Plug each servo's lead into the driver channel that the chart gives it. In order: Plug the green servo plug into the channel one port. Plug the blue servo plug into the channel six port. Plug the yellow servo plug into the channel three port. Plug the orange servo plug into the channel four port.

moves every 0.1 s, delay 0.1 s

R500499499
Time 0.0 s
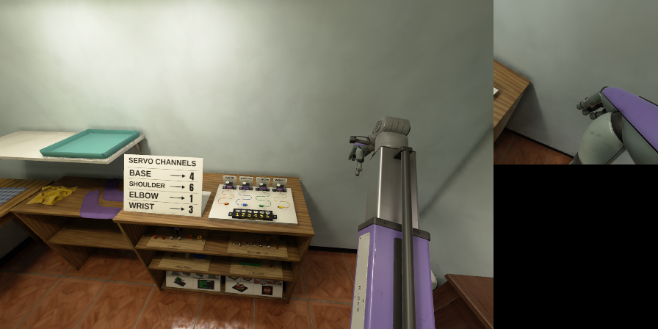C533 R611597399500600500527500596093t515490622i521603619m504605623r487605619l472601598e597558350

B495500500
B482500500
R500498497 B467500500
B458500500
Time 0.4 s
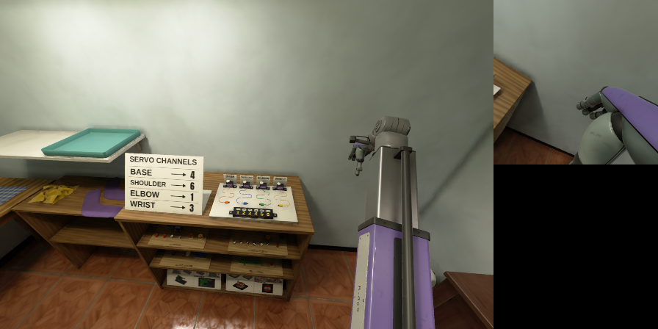C533 R610597396500600499527501596093t515490622i521603619m504605623r487605619l472601598e597558349

B460500500
B471500500
hold
hold
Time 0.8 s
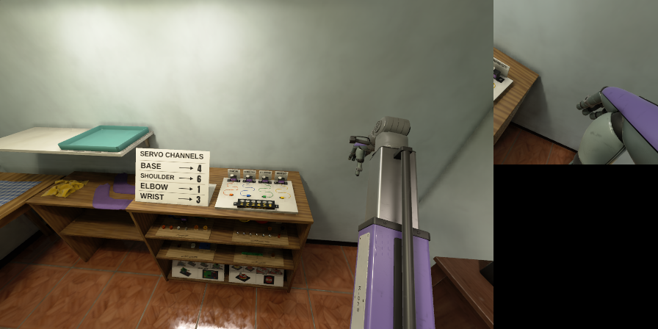C533 R614599398500600500527500596093t515490622i521603619m504605623r487605619l472601598e601561350

hold
hold
hold
hold
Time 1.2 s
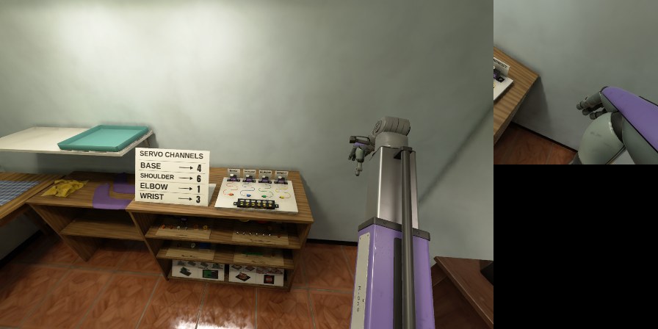C533 R614599397500600500527500596093t515490622i521603619m504605623r487605619l472601598e601561349

Ri499500500m500491501r500497501
Ri497500500m500472498r500478503l501490505
Ri495500500m501447483r501450493l503466506
Rm502445468r503435467l507442491
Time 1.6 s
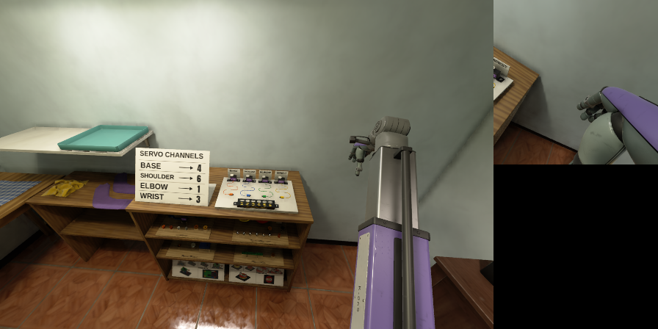C533 R614599397500600500527500596090t515490622i519603619m504586623r487591622l472596602e601561349

Ri497500500m502462468r503453460l508446473
Rr502477467l505468472
Rm501495491r501494485l504487478
Rr501498494l503497493
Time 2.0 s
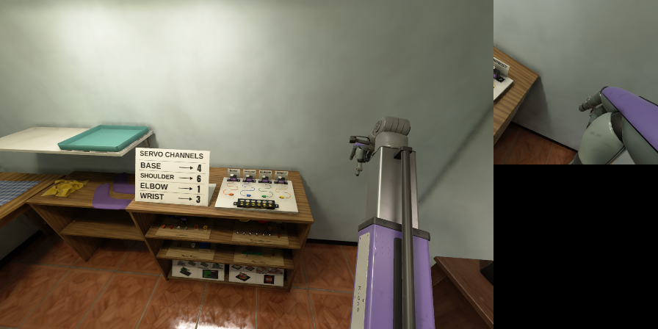C533 R614599397500600500527500596065t515490622i515603619m506537589r491533582l480535579e601561349

R497501501t500503500i500498501r501499497l502498494
R489508507500499501500t500506500i500495502
R478516516500498502500t500509500i500492502r500500499
R464527525500497502500t500510500i500491502
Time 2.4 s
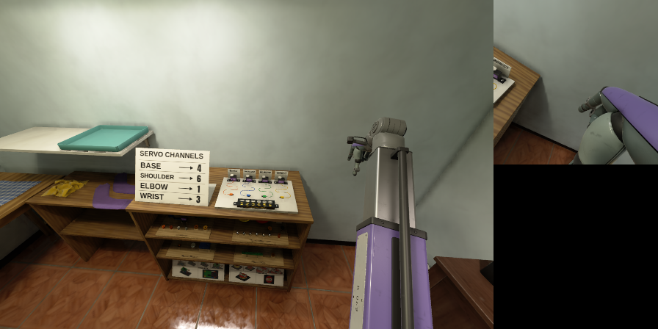C533 R612601399499600500527501596059t515494622i515600620m506537587r492531578l481532572e600562350

R453534530500497503500t500511500i500491502
R445538531500497503500t500511500
R443539529500496503500t500510500i500495501
R442538526500496503500t500508500i500494501
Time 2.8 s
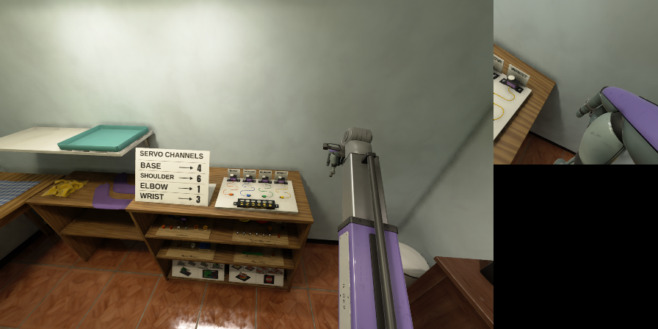C533 R594614411496600499523502597041t515508622i516590622m506537587r492531578l481532571e589571359

R441538523501496504500t500506500i500491501
R439538520500496504500t500505500i500489501
R438539517500496504500t500504500i500489500
R439538514500496503500t500504500i500491500
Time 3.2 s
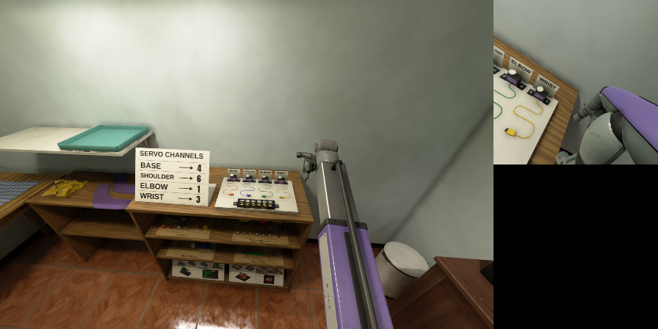C533 R571629420492600498517503598027t515515622i516579623m506537587r492531578l481532571e572584368

R438539511500496503500t500505500
R437539508500496503500t500506500i500494500
R438538505500496503500t500507500i500493500
R443535502500496503500t500507500i500493500
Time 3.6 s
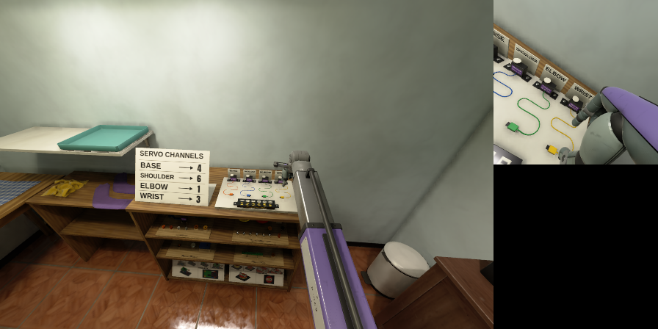C533 R547644424489599497512505599017t515522622i516570623m506537587r492531578l481532571e555597372

R452529500500497503500t500504500
R465521499500497502500t500505500
R478513498t500502500
R490505499500499501500t500506498i500494499m500499499r500500499l501500499
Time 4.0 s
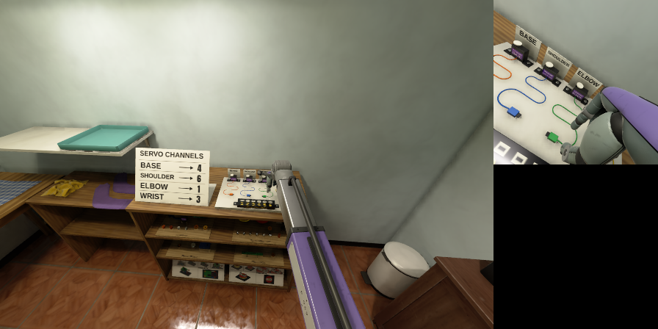C533 R530655425487599496508505600008t515528622i516565623m506537587r492531578l481532571e541607373

Rt500502500i500499500m500500499r499500500l501500500
Rt500502500i500501500l501500500
hold
Rm500500501
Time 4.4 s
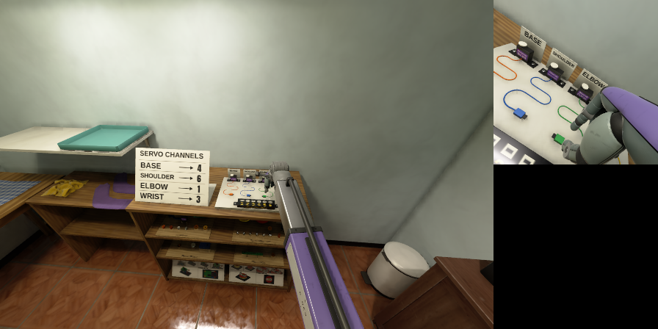C533 R528656425486599496508505600004t515531622i516564622m506536586r491531578l481532571e539609374

hold
Rr501500500
R501498498
hold
R501498498
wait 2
R501504500
R501511502
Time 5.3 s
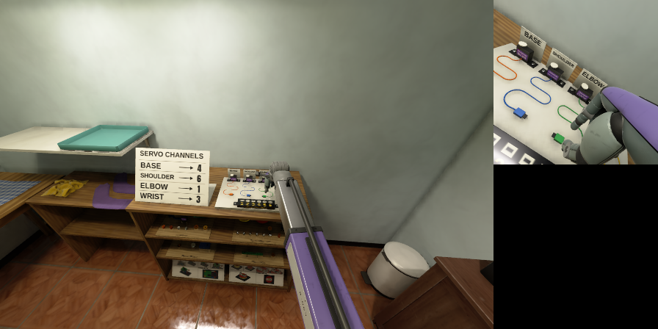C533 R528656424486599496508505600004t515531622i516564622m506536587r492532579l482532571e539608373

R501520504
R501526505
R501526505
R501522503
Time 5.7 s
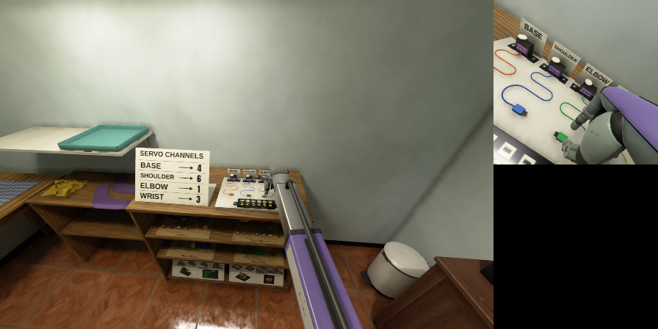C533 R528661426486599496508506600004t515531622i516564622m506536587r492532579l482532571e539614375

R501513501
R501507499
hold
R500500499
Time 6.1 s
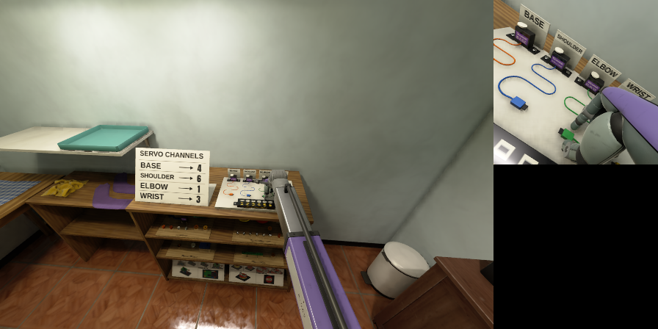C533 R529669427486599496508506600004t515531622i516564622m506536587r492532579l482532571e539620376

hold
hold
hold
R501499499t499504500i500497500
Rt500505500i501495499
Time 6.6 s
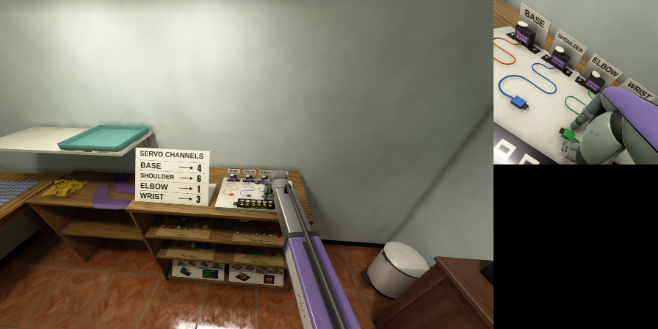C533 R528670427486599496508505600004t515531622i516564622m506536587r492532579l482532571e539620376

Rt500505500
Rt500504500i500497499
Rt500502499i499500500m500500499r500500499l500500499
Rm500499497r500499497l501500498
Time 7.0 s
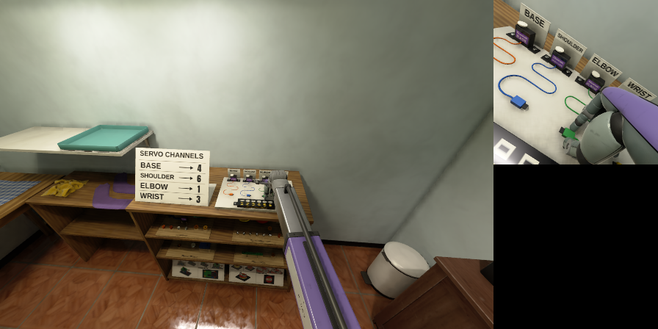C533 R529670427486599496508505600000t515535622i516560622m506536587r492532579l482532571e539620376

Rm500499496r500499496l501500497
Ri500498499r500499496
Rm500499498
R500497498t500502500i500498500l501500499
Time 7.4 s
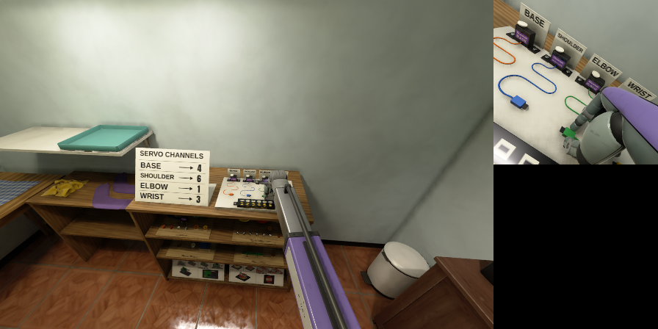C533 R529670427486599496508505600000t515536622i516561622m507535584r492531575l482532568e539620376

R500492496m500499499
R500486489
R500480477m500500499
R499483466t500503499i500497499
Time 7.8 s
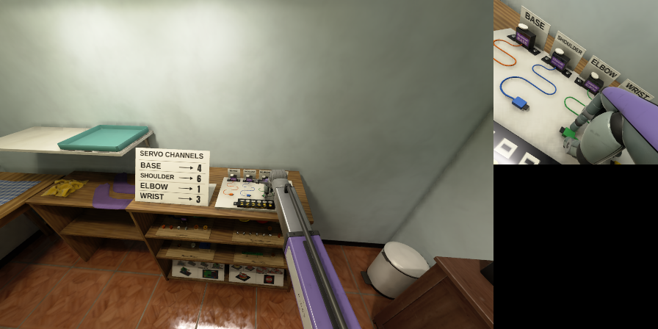C533 R528667426486599496508505600000t515536622i516561622m507534582r492531574l482532567e539618374

R497490458
R497499461500500501500
R499504471500500502500
R501505483501501507500
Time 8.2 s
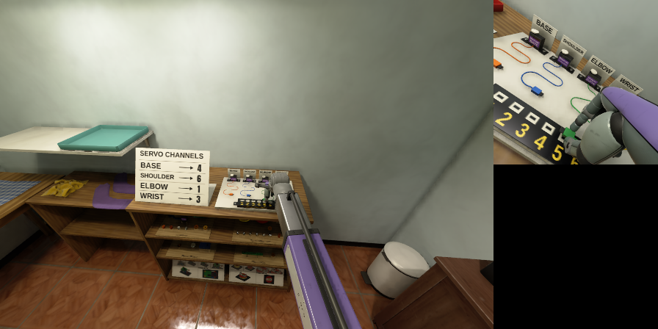C533 R527663412486599496508505600000t515536622i516560622m507535582r492531574l482532567e538615361

R503503491502501515500
R504502493503501523500
R505501493505501529500
R505502493506501531500
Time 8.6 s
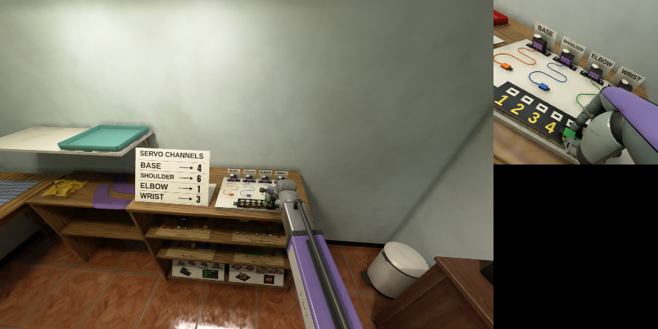C533 R527665408474596498508504600000t515536622i516560622m507535582r492531574l482532567e545619355

R506502493508500530500
R504504494512499523500
R503504494517499513500
R501505495518500505500
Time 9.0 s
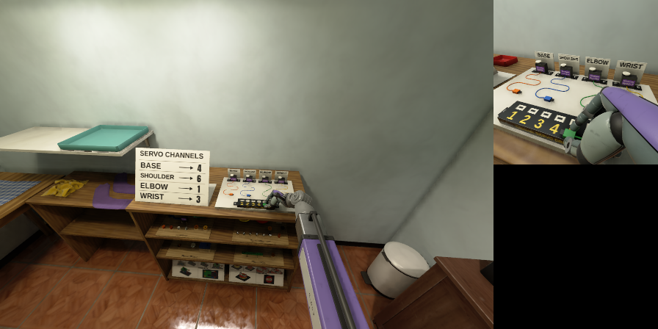C533 R527666405438578508508496600000t515536622i516561622m507535582r492531574l482532567e557629348

R501504496515501501500
R501504497510501500500
hold
hold
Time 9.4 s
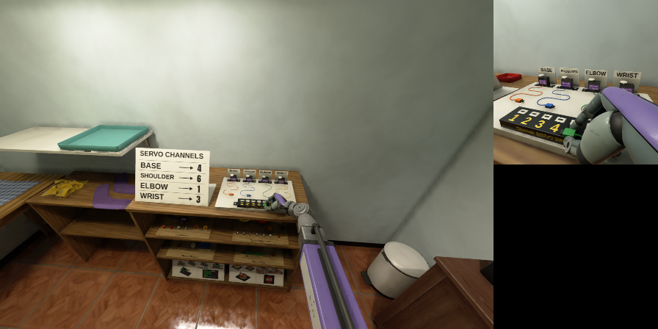C533 R527667405435572523509477597000t515536622i516561622m507535582r492531574l482532567e558637342

hold
Rt500504499i501493499
Rt501514494i503483495m500500499r500499498l501500499
R500499499t503525488i505471489m500499496r500499496l501499497
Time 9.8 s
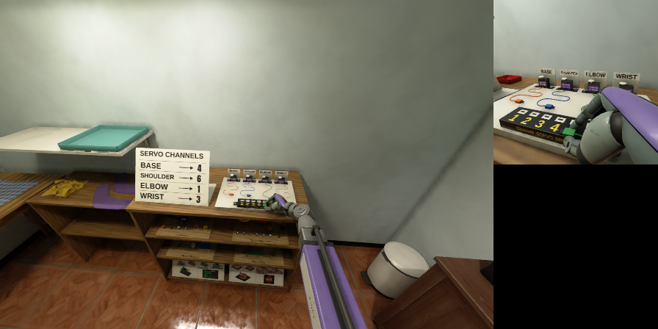C533 R528667405434572524509476597000t515537622i516561622m507535582r492530574l482532567e559637341

Rt504531483i507466484r500499496l501499496
R500498499i506467484m500499496r500499496l501500496
Rt505532483m500499496r500499496l501500496
Rm500499496r500499496l501500496
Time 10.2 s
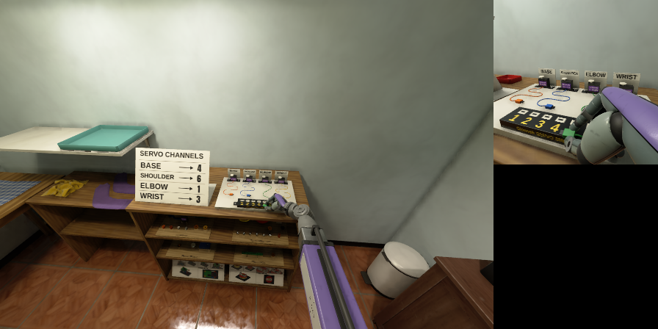C533 R527667405435572524509476597000t514537622i516558621m507534577r492529570l483531562e558637341

Rt506533482i506469485m500499496r500499496l501500496
Rm500499496r499500496
R500496500502498498500
R498491500504496495500
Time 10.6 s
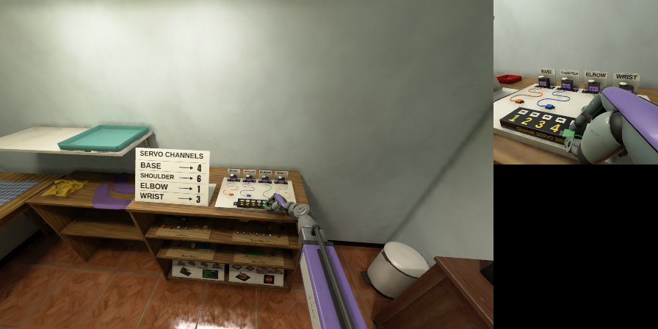C533 R527666405435572524509476597000t513537622i517557621m507532572r492528565l483531557e558637341

R493485500508492488500t508533481m500500498r500501498
R486482501514486480500
R480482502519480472500
R476484502521477468500
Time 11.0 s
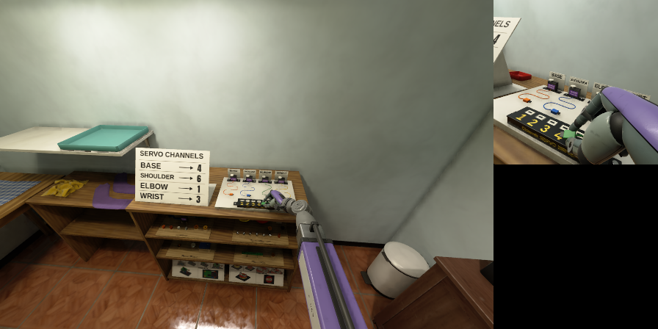C533 R524662405446580526490464593000t511537621i517557621m507532570r492529564l483531557e556633342

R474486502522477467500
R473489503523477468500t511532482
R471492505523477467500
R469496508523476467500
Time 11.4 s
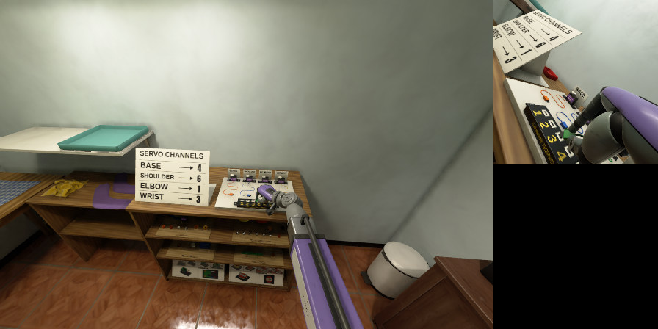C533 R515657407474589538446454571000t512540620i517555621m507532570r492529564l483531557e548626345

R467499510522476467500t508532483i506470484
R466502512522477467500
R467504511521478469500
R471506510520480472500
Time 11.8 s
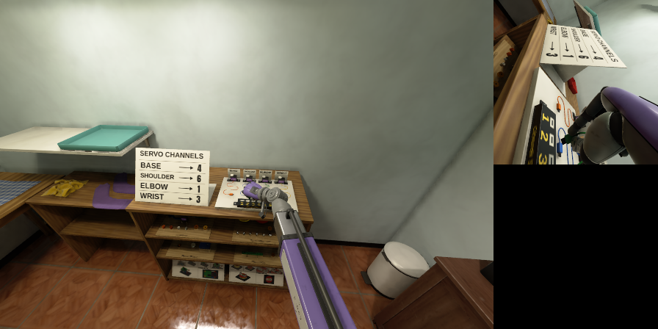C533 R503658412498581559412470537000t503544619i518548619m506533570r492529564l483531557e536624349

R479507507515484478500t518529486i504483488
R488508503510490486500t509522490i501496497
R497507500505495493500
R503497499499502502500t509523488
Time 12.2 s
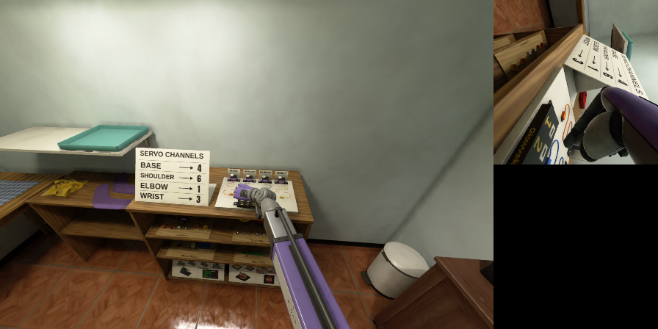C533 R496660415505568573402491516000t511552616i522529609m506534571r492529564l483531557e527626352

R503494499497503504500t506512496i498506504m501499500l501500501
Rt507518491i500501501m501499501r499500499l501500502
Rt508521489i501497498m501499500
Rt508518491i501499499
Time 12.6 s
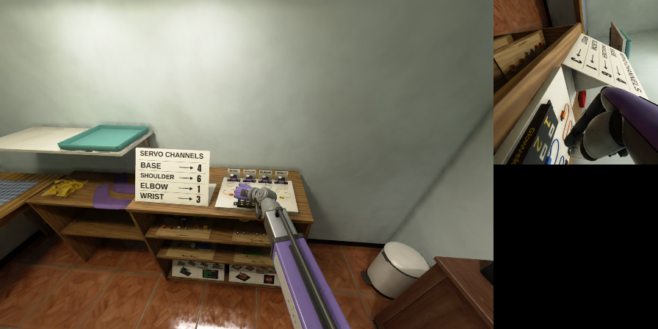C533 R496659415505570571402488518000t511551617i521531610m506534571r492529565l483531557e527625352

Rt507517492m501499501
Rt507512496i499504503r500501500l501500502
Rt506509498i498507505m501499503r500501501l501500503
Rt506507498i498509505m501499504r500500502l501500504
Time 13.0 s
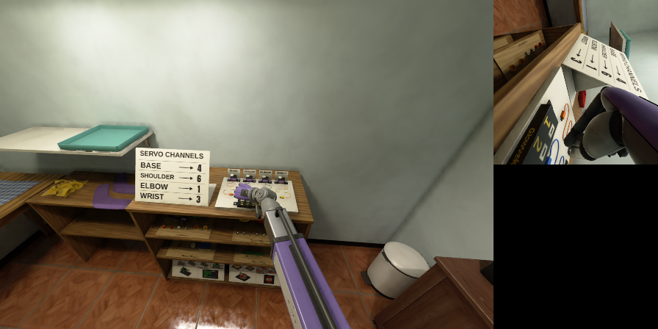C533 R496659415505570571402488518000t510551618i521532611m506534571r492529566l483531558e527625352

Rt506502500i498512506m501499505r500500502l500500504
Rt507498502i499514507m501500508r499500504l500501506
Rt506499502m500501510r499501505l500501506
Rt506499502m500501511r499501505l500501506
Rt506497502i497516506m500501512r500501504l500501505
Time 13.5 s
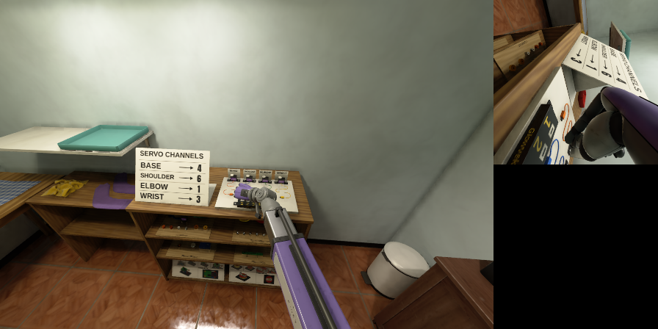C533 R496659415505570571402488518000t509547620i520537614m506534572r492530572l482531564e527625352

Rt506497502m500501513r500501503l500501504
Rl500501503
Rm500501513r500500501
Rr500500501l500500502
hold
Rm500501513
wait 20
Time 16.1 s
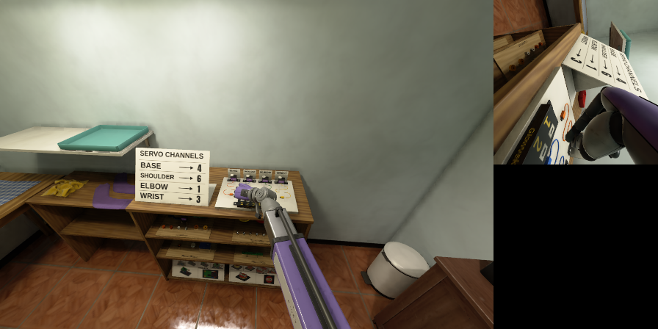C533 R496659415505570571402488518000t509546620i520539615m506535574r491531578l482532570e527625352

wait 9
R502494499499501501500
R503489499498504503500t506495502i497515506m500499511
R507487499494512507500t506489502i496521507m500501513
R511488498490520511500t506485502i496525508m500499511
R515491498486526514500t506486502m500502513
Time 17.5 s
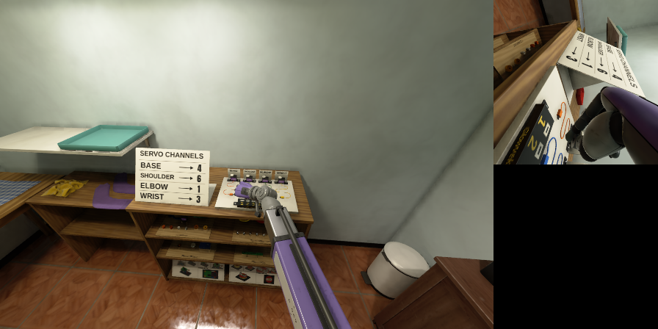C533 R498657415506573569404485524000t508544620i519542616m506534574r491531578l482532570e527623352

R517493498484529516500t503493500m500501505
R518495499483531517500m500502502
R519496499483531517500t501499500
R520496499484531517500
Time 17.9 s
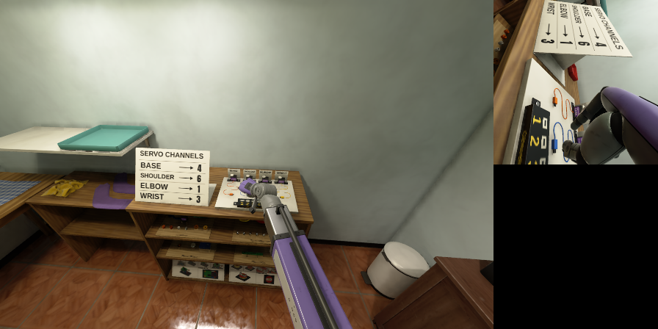C533 R504655414511586549424476560004t515531622i516564623m506536586r491531578l482532570e527618350

R520495498484532517500
R520496498483532517500
R520496498483531516500
R521496498483531516500
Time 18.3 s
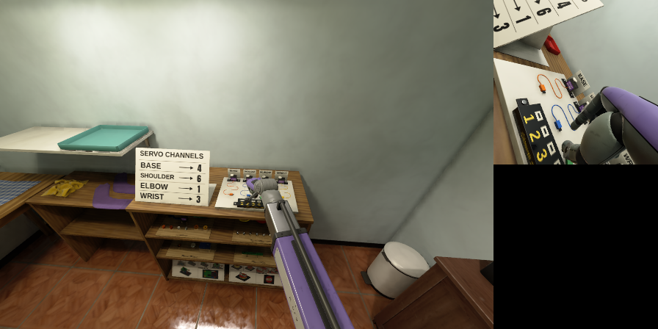C533 R510654413505597525460479589005t515530622i516564623m506537586r491531578l482532570e527614352

R520496498484530516500
R518497498486526514500
R513498499490519510500
R507498499494510505500
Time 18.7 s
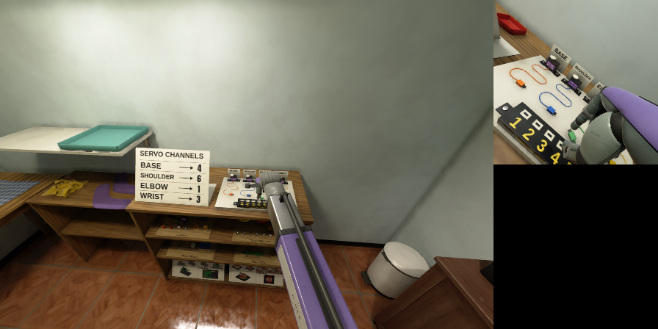C533 R517653412490599505499494600005t515530622i516564623m506537586r491531578l482532570e530609356

R503499499
hold
hold
hold
R502501503499509499500
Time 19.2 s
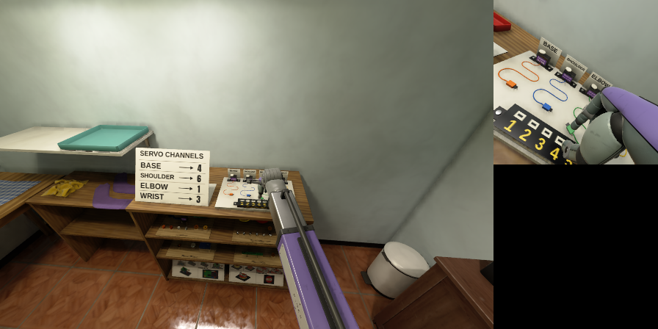C533 R519653411486599501508500600005t515530622i516564623m506537586r491531578l482532570e531608358

R503505508498519498500
R505509515496531497500
R506511519495538497500
R507513521495542496500
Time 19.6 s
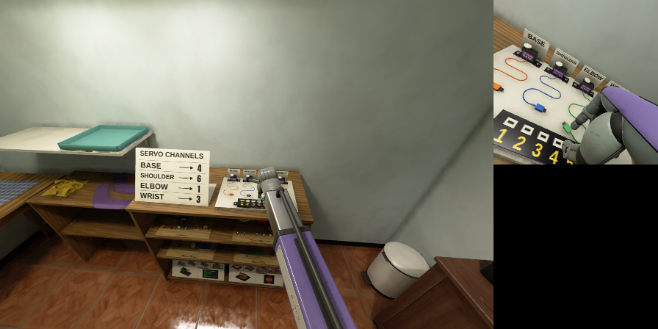C533 R520655414488599501529503596005t515530622i516564623m506537586r491531578l482532570e526609361

R506514519496541496500
R504514513497532496500
R503511507498522497500
R502507502498512498500
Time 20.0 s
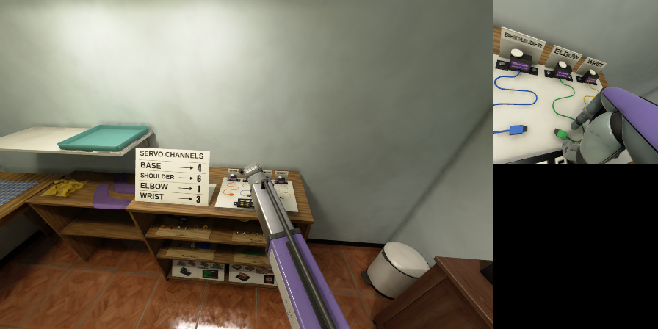C533 R522661421492600500572505570005t515530622i516564623m506537586r491531578l482532570e515612374

hold
hold
hold
R502504500
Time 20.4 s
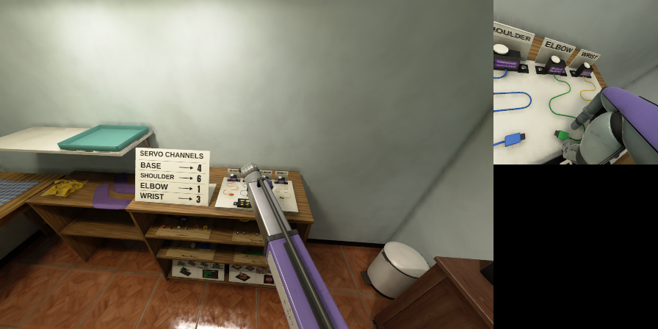C533 R522663422494600499579505562005t515530622i516564623m506537586r491531578l482532570e512613378

R504509501501499500500
R505514502
R504515501
R503512500
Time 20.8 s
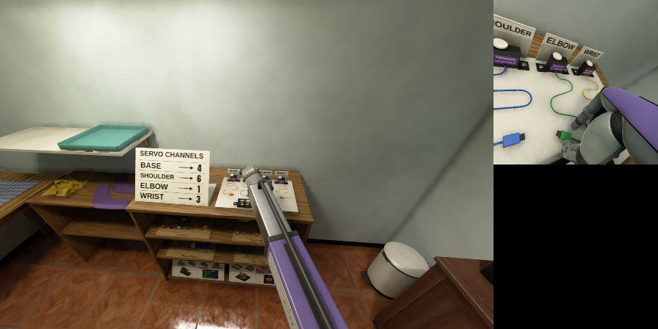C533 R523667423494600500578505562005t515530622i516564623m506537586r491531578l482532570e513616378

R502508499
hold
hold
hold
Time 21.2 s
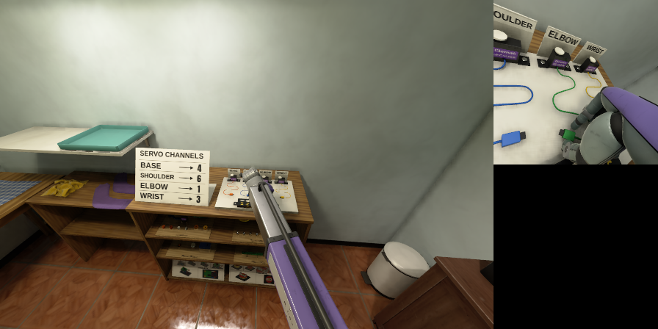C533 R524670423494600500578505562005t516531622i516564623m506537586r491531578l482532570e514620378

R500500499t499504500i500497500
R500501499t499506500i500495499
hold
Rt500506499i501496499
Rt500504499i500502500
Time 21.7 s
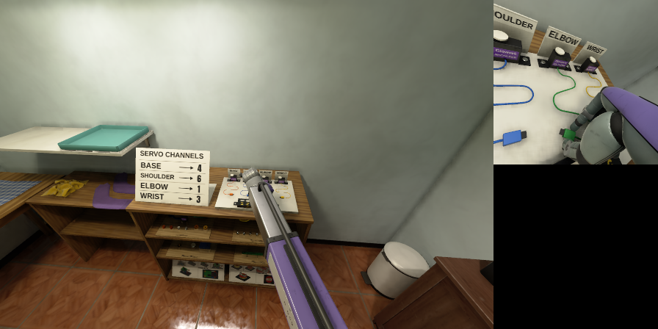C533 R524670423494600500578505562000t515533623i516560622m506537586r491531578l482532570e514620378

Ri500501500m500499499r500500498l501500499
Rm500499497r500499497l501500498
Ri500499500m500498497r500499496l501500498
Rt500503499m500499497l501500498
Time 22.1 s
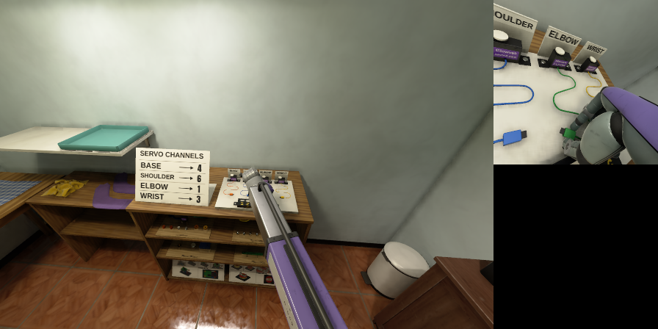C533 R524670423494600500578505562000t515534622i516562622m506536585r491531577l482532569e514619378

hold
Rr500500498
hold
hold
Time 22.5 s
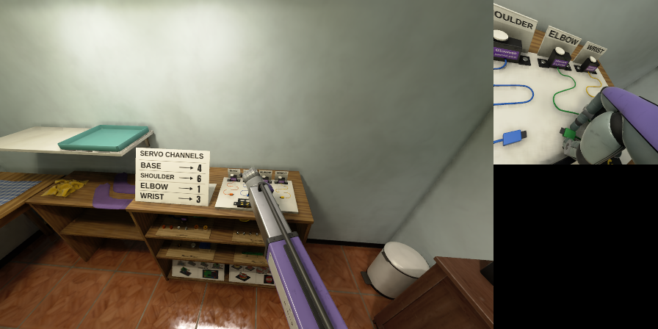C533 R524670423494600500578505562000t515534622i516561622m506535583r492531574l482532567e514620378

Rl501500500
Rm500499499
hold
hold
R502500500
R502499500
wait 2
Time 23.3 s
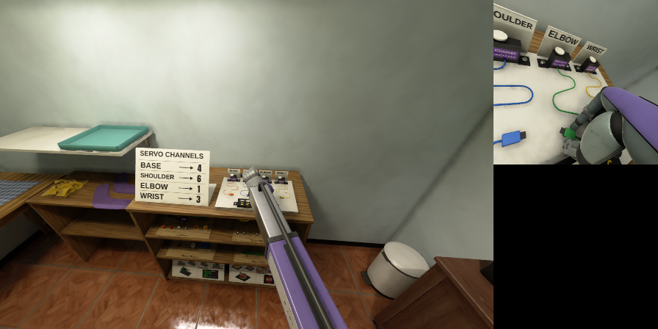C533 R524670423494600500578505562000t515535622i516561622m506534582r492531574l482531567e514619378

hold
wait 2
R500493497
R500487492
R499482480
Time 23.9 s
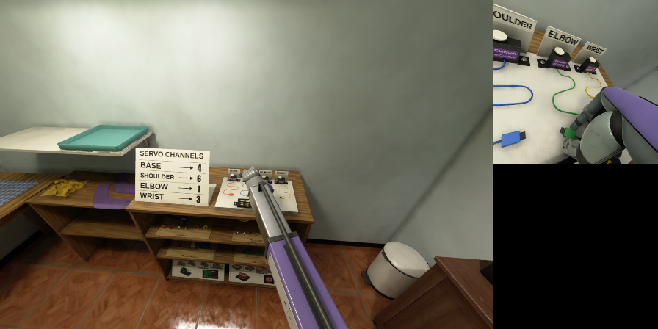C533 R524669423494600500578505562000t515535622i516562622m506534582r492531574l482531567e514619378

R498483468
R497491465i500498500
R497500470501499501500
R499505481503495503500i500498500
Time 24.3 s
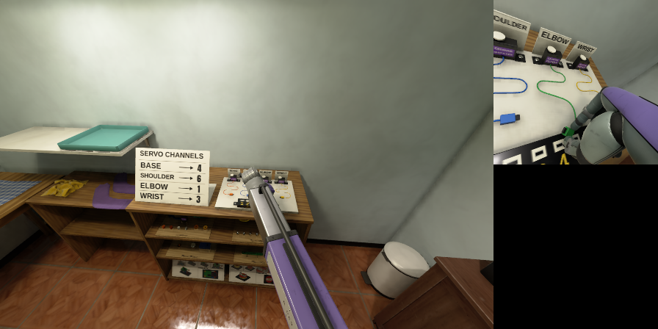C533 R523664413494600500578505562000t515536622i516562622m506534582r492531574l482531567e513615368

R501504489506490506500t500502500i500498500
R503501494510484510500
R501498500498503498500t499502500i500498500
R500498502t499502500
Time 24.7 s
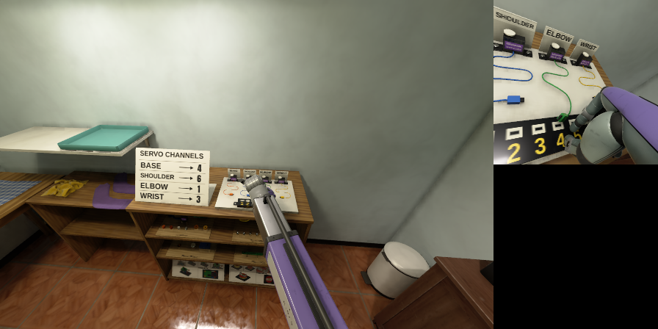C533 R522665408487599506570505571000t516538621i516560622m506534582r492531574l482531567e518617358

Rt499502500i500498500
hold
Rt500502500i500498500
Rt499501500m500502505r500501504l500501504
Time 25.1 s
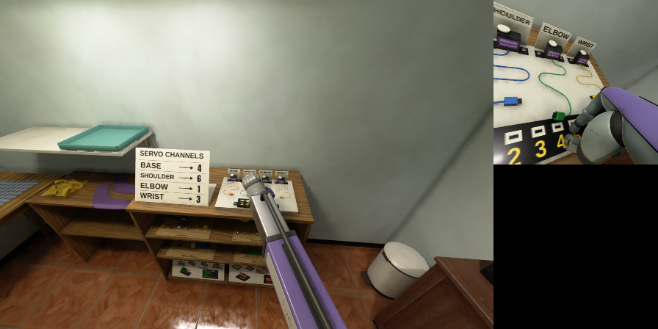C533 R520663413492600502576505565000t515540622i516558621m506534582r492531574l482531567e512614366

Rt500504500i501496499
Ri501496499
Rt500502499m500500502r500500499l500500501
Rt500502499m500499500r500499497l501500499
